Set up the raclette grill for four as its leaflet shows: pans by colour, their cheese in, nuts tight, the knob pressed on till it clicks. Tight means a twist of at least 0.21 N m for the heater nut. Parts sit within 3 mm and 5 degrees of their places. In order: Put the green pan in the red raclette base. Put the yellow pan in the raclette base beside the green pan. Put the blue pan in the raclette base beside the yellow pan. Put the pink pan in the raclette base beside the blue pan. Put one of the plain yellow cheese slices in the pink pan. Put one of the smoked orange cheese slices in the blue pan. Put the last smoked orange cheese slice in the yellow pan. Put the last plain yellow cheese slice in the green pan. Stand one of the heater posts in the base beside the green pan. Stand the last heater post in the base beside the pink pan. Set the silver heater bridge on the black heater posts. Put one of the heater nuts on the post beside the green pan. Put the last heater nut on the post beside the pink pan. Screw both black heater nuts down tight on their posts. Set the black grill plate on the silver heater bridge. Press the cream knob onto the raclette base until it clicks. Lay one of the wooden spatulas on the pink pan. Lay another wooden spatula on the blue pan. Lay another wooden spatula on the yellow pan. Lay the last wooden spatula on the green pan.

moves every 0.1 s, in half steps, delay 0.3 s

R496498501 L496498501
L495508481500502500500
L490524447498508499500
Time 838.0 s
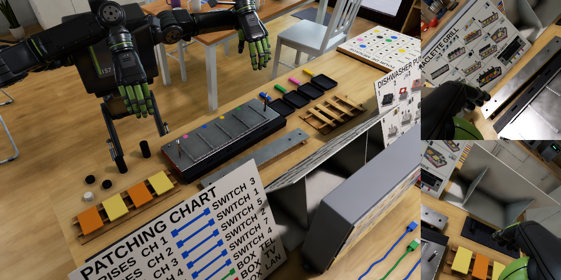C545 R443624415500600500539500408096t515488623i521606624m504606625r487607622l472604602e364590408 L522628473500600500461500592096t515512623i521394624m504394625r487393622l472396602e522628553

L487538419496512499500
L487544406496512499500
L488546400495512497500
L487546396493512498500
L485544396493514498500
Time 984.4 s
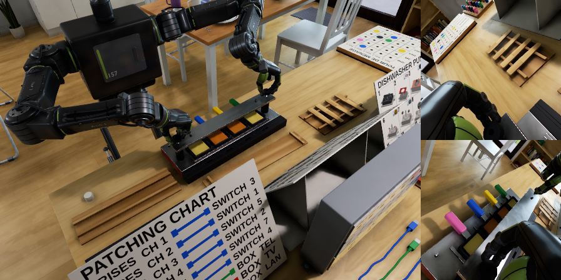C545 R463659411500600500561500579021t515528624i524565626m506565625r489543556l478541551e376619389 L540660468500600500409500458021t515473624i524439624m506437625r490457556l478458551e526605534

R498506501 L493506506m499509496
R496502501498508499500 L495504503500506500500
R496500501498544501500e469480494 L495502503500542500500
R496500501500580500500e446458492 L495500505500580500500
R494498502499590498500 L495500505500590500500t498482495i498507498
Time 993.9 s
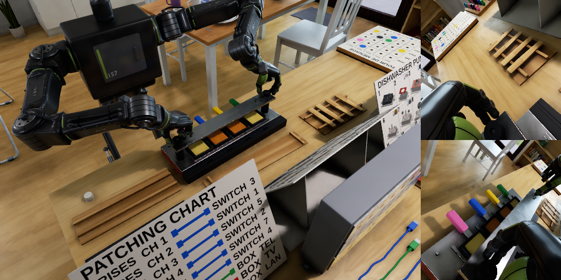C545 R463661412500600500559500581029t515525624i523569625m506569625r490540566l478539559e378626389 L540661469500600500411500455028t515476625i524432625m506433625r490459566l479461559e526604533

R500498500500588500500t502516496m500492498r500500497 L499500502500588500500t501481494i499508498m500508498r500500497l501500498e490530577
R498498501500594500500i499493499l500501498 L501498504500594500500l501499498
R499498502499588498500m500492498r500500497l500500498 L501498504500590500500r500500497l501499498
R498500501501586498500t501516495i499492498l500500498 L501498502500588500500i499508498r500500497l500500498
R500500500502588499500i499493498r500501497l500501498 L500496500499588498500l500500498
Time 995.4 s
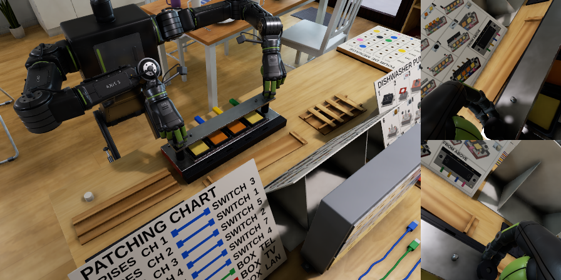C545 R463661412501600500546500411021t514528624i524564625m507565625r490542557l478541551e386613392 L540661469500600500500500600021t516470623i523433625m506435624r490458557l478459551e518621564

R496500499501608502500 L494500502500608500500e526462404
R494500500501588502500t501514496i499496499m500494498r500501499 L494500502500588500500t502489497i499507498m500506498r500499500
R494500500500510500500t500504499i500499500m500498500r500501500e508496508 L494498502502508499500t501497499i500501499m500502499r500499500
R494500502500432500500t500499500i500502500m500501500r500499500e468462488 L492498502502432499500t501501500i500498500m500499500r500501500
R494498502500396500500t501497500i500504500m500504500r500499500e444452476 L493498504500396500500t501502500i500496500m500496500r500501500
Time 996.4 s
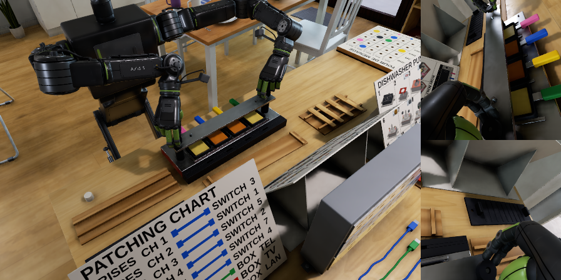C545 R463661412500600499500499400029t515524624i523568625m506569625r490541557l478541551e396595402 L539662470500600501545499589029t514473624i524430625m505430625r490458556l478458551e522616557

R497498503502408499500r500500502l501499504 L498496501498408499500m500502500r500500502
R497498503502408499500r500500502e431526475 L498496501500408500500r500500502l501500504
R497498503501408498500r500500502l500500502 L498496501500410500500r500500502l500500502
R498498501501414498500r500500502 L498496501500414500500r500500502
R498498501501420498500r500500502e473524491 L498498499500420500500r500500502
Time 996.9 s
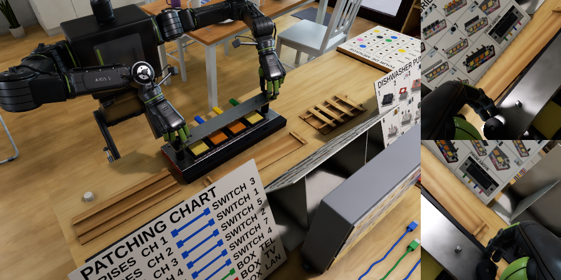C545 R463661412499600500578501437040t515519624i523574625m506574625r490540563l479539558e376599392 L539662469500600500459500591040t515481624i524425626m506425625r490459562l479461557e517622566

R499498502501422498500 L498498499500422500500r500500502e523460440
R498498501501424498500e499556490 L498498501502424499500
R498498501500424500500e520588490 L498496501502422499500
R498500501500418500500t500501500i500499500 L496500501502416501500i500502500m500501500
R498500501500404500500t500507499i500496499m500497499r500500499l500500499e558580509 L496498501500406500500t500493499i499504499m500503499r500500499l500500499
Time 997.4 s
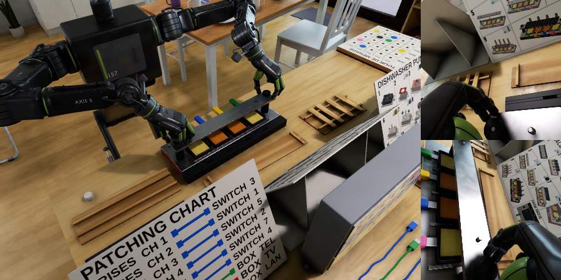C545 R463661412499600500600501510040t515519624i523574625m506574625r490540566l479539560e366606389 L539662469499600499407500536040t515480624i524426626m506426625r490460565l478461559e522616556

R496498501499412498500t500508500i500492500m500492500r500500501l501500500 L496498501502414499500t500493500i500509500m500508500r500500501l501500500e508472415
R497498503500450500500t500502500i500499500m500499500r500501500 L496496501502450499500t500499500i500501500m500501500r500500501
R496494501500488500500t501507499i500496500m500497500r500500498l500500499 L496494501500488500500t500494499i500504499m500504499r500500499l500500499
R495498503500504500500t500503500i500495500m500496500r500500499l500500501 L495498503501506502500t501485497i499508498m500507498r500500497l500500497
R494498502500524500500i500495500m500496500r500500501l500500501 L496496501501524502500t502481495i499510497m500510497
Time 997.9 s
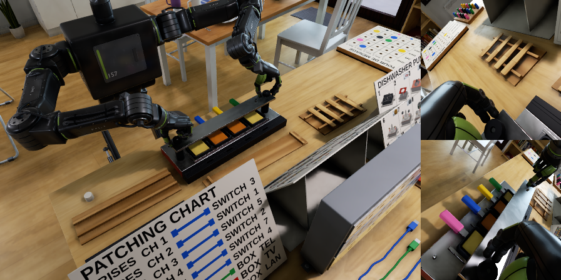C545 R463661412500600500564500577031t515524624i524570625m506571625r490540566l479539559e376625389 L539662469500600499408500461031t515476624i524430625m506429625r490460565l479461559e526606535

R498498501498560501500t500497500i500496500m500496500r500500501l500500501 L500496500500558500500i499508498r500500497l501500497
R498500499498588501500t500502500i500499500m500499500 L500498500500588500500t501483495i499510498r500500497
R498498499499594498500t501510497i499495498m500495498r500500498l500500498 L498498501499594498500i499509498l501499498
R498498499499590498500t502518495i499491497m500492497r500500497l501500497 L498498501499590498500r500500497l500500498
R498498499499588498500t502518495i498490497m500491497r500500497e489482499 L498498501500588500500l500500498
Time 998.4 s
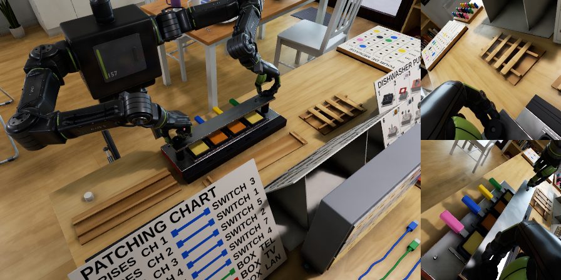C545 R463661412499600500575501566025t515526624i524565626m506567625r490540566l479539560e373624388 L539662469499600500403499475022t516472623i524434624m506436623r490460563l479461556e526607538

R498498499499588498500r500500497l501501497 L498498501498588501500
R498498499500590500500m499490496r500500497 L498498501498590501500i498510497r500499498l500499498
R498498499500590500500r500500497l501500498 L498498501498592501500
R497498497500592500500r500500497l500500498 L496498501498592501500
R497498497500590500500e569480519 L496498501498590501500r499499498l500499499
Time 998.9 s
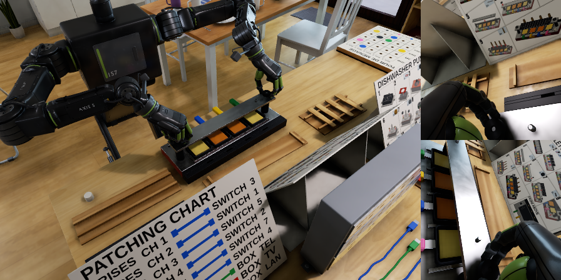C545 R463661412500600500599500489021t515529623i524564625m507566625r490540562l479539557e367618387 L539661469499600500417499555021t516471623i524434625m506436623r491460559l479460553e521618560

R495498497500590500500t500516495m500491497r500501497l500500498 L496498501500590500500
R495498497500592500500 L494498502500592500500
R494498500500592500500i499491497m500492497l500501498e581466539 L494498502498592501500t501485496m500506499r500498499
R494500500501596502500e577432550 L496498501498596501500e523466448
R494500500501602502500t499517495r499501499e579422562 L496498501500602500500
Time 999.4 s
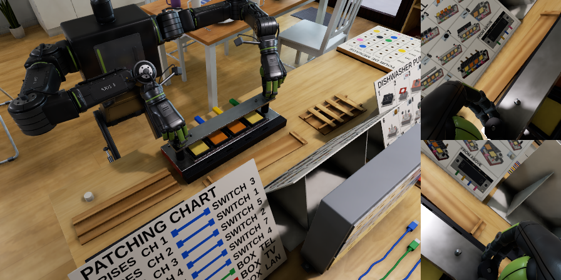C545 R463661412500600501558500419020t516529624i523564625m506565625r490540558l479540553e382614391 L540661469500600501485499599021t515470623i523433625m506435624r490458556l478459551e518621565

R494498500500608500500e576456560 L495496503500606500500
R494498500500610500500r499501499l500501499 L495498503500608500500
R494498502501594502500e552514538 L494498502502596499500
R493498504501554502500 L495496503502556501500t504486496i499512497m500507497
R493498504 L495496503
